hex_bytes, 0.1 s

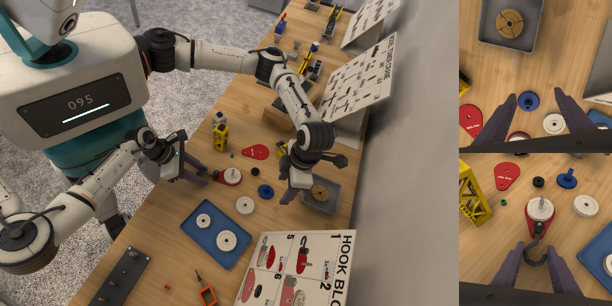R -33 706 378, 60 80 5, 8 0 -100, 42. L 214 642 308, 0 100 0, -7 0 -100, 70. Base. Camera 725, 6 83 56, 100 -8 0

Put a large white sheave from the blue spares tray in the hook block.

800800800800800800BB474785780180080C7D8746800800800
